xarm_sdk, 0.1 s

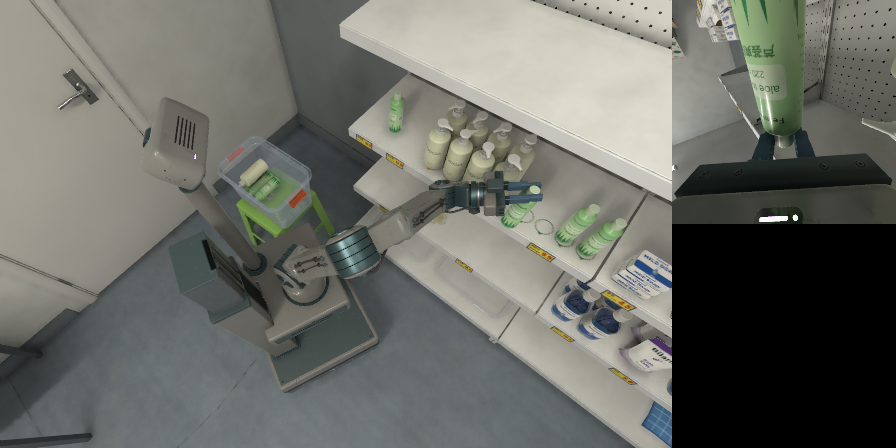R 676 -202 1109, 80 -56 23, 58 82 -2, 24. Base. Camera 83 -446 1890, 13 45 -88, 90 -43 -9
arm.set_servo_cartesian([676.1, -202.0, 1108.8, -6.0, 76.4, -41.2])
arm.set_gripper_position(185)
base.move(0.0, 0.0, 0.0)

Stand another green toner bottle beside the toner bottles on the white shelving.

arm.set_servo_cartesian([711.0, -226.8, 1096.4, -0.2, 73.3, -34.0])
arm.set_gripper_position(0)
base.move(0.0, -0.1, 0.0)
